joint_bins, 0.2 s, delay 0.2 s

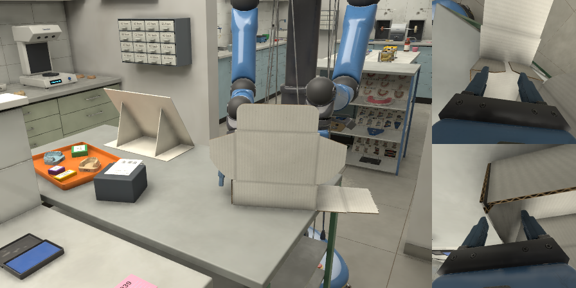R joints -10 18 82 -2 -76 4, 626 -124 37, 41 4 -91, -11 99 -1, 72. L joints -13 27 80 -1 -106 -70, 581 97 88, 3 1 -100, 99 12 3, 64. Torso joints 791. Base. Camera 1576 103 526, -90 -27 -35, -28 96 -2

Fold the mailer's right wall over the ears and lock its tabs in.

128 127 128 129 129 128 163 128 129 127 128 127 128 175 128 128 128 128
